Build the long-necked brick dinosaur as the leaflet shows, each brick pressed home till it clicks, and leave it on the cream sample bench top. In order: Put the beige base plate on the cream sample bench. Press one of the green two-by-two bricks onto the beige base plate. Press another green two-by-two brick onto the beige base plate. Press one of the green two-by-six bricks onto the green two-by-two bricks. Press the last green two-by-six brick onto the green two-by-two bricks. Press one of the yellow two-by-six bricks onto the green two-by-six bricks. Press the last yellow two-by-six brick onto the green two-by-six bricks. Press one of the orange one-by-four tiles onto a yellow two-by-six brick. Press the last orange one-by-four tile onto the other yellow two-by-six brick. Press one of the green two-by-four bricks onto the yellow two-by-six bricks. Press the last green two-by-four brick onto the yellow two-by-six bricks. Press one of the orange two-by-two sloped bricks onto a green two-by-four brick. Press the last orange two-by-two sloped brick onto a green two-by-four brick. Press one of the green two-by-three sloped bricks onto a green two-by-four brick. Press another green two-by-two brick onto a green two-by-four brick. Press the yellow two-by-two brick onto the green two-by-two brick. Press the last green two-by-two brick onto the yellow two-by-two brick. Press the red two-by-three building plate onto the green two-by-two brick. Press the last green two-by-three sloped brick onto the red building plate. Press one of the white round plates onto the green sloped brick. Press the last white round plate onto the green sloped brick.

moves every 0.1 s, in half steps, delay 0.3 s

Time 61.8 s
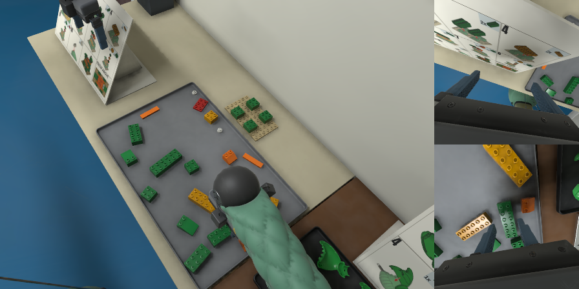C558 R517692315501600500558500419046e570632200 L420652437500600499571499430110e296610413

hold
hold
R500510500
R500522500
R500528500500502500500
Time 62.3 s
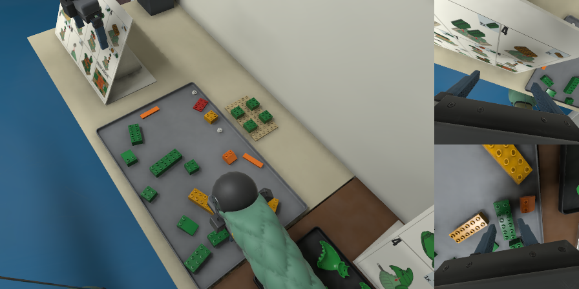C558 R517695314500600500558499419046e569633199 L420653437500600499571499430110e296610413

R502522498
R500514498
R500506498
hold
hold
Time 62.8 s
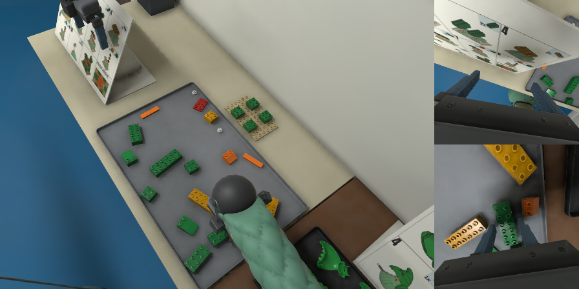C558 R517700315500600499558499418046e569635200 L420653437500600499571499430110e296610413

hold
R500498498502500500460
R500498498500500500460
R499498496500500500460
R500498498500500500490
R500498498500500500490
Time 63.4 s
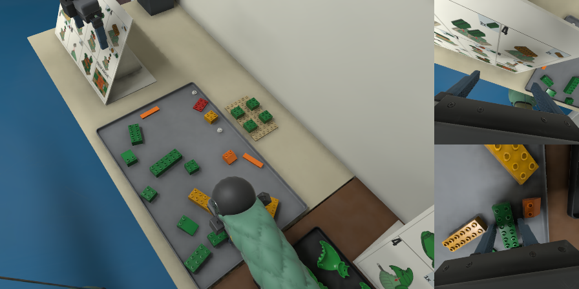C558 R517701315500600500558500418036e568636200 L420653437500600499571499430110e296610413

R500498498500500500490
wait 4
R500474502
R504452509
R512444540
R522454569500498502500
